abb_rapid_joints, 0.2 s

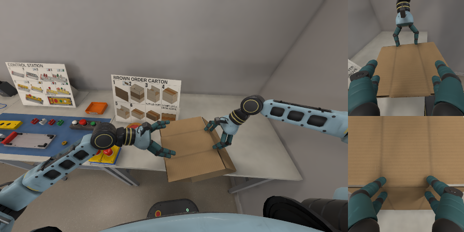R joints 98 77 -115 118 107 -60 27, 387 -225 994, -5 43 -90, 99 10 0, 81, tips 17 -48 131, 19 49 132, -19 49 131, -19 -49 131. L joints 25 51 -45 132 81 -46 54, 364 -6 1066, 13 -87 -47, -99 -8 -12, 112, tips 19 66 131, 19 -66 131, -19 -66 131, -19 66 131. Torso joints 790. Base. Head -6 50. Camera 130 -8 1486, 64 -7 -77, -10 -99 0
T_ROB_R: MoveAbsJ [97.9,76.5,-114.6,118.4,107.3,-60.5,27.1], vmax, fine, tool0;
T_ROB_R: g_MoveTo 80.6;
T_ROB_R: Set_thumb [17.2,-47.6,131.1];
T_ROB_R: Set_index [18.6,49.2,131.6];
T_ROB_R: Set_middle [-18.6,48.9,131.1];
T_ROB_R: Set_ring [-18.6,-49.3,131.1];
T_ROB_L: MoveAbsJ [25.2,51.3,-45.1,131.9,81.0,-46.0,53.5], vmax, fine, tool0;
T_ROB_L: g_MoveTo 111.7;
T_ROB_L: Set_thumb [18.5,66.2,130.8];
T_ROB_L: Set_index [18.6,-65.6,131.0];
T_ROB_L: Set_middle [-18.6,-66.0,131.0];
T_ROB_L: Set_ring [-18.6,65.9,131.1];
Set_torso [789.8];
Set_base [0.0,0.0,0.0];
Set_head [-6.0,50.0];

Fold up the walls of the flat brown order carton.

T_ROB_R: MoveAbsJ [99.9,80.7,-112.5,116.5,110.1,-66.3,22.3], vmax, fine, tool0;
T_ROB_R: g_MoveTo 80.9;
T_ROB_R: Set_thumb [18.1,-48.6,131.1];
T_ROB_R: Set_index [18.6,48.9,131.1];
T_ROB_R: Set_middle [-18.6,48.2,131.2];
T_ROB_R: Set_ring [-18.6,-48.8,131.2];
T_ROB_L: MoveAbsJ [21.1,54.4,-44.1,133.1,82.1,-39.3,38.8], vmax, fine, tool0;
T_ROB_L: Set_thumb [18.5,66.5,130.3];
T_ROB_L: Set_index [18.6,-66.2,130.6];
T_ROB_L: Set_middle [-18.6,-65.9,130.7];
T_ROB_L: Set_ring [-18.6,66.1,130.8];
Set_base [-0.2,0.1,0.0];
